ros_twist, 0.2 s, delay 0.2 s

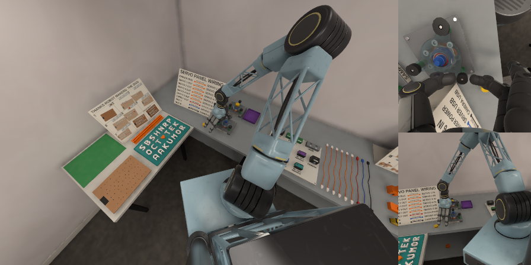R 602 -113 62, 1 -1 -100, -37 93 -1, 27, tips 0 -30 158, 30 101 173, 0 20 159, -30 102 174. Base. Camera 9 186 872, 54 -13 -83, -24 -97 0

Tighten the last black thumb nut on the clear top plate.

twist: {linear: {x: -0.022, y: -0.031, z: 0.004}, angular: {x: 0.00, y: 0.01, z: 0.88}}
gripper: {position: 0.027}
thumb: {thumb_x: 0.000, thumb_y: 0.006, thumb_z: 0.000}
index: {index_x: 0.000, index_y: 0.057, index_z: -0.038}
middle: {middle_x: 0.000, middle_y: 0.008, middle_z: 0.002}
ring: {ring_x: 0.000, ring_y: 0.062, ring_z: -0.043}
cmd_vel: {linear: {x: 0.000, y: 0.000}, angular: {z: 0.00}}
